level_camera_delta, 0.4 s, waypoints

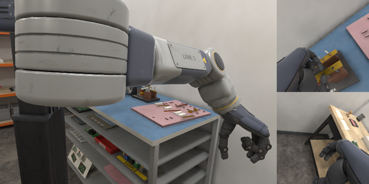R 253 253 412, 1 100 0, 100 -1 -3, 49, tips 15 14 125, 24 79 126, 6 78 125, -10 40 66, -21 40 60. L 74 320 1404, -4 100 -4, -75 -6 -66, 4, tips 17 -33 107, 18 -59 108, 7 -45 63, -10 -43 56, -22 -42 51. Base. Camera 428, 1 25 97, 100 -4 0

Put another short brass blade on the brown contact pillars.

R500500499500501500501t500500500m500499500r500500500l500500499 L500502502500500500496t501491495i502509494m500500500r500500500l500500500 B500500500
